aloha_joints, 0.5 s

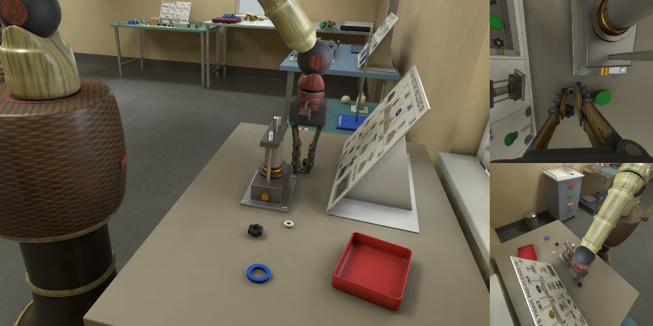R joints 3 38 32 72 0 38 -77, 686 -37 825, 0 0 -100, -96 28 0, 18. Torso joints 256. Base. Camera 495 -913 1263, 4 89 -44, 100 -3 3
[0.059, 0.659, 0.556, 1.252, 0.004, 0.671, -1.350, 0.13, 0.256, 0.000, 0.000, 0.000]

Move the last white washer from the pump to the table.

[0.059, 0.661, 0.557, 1.251, 0.003, 0.667, -1.350, 0.07, 0.256, 0.000, 0.000, 0.000]
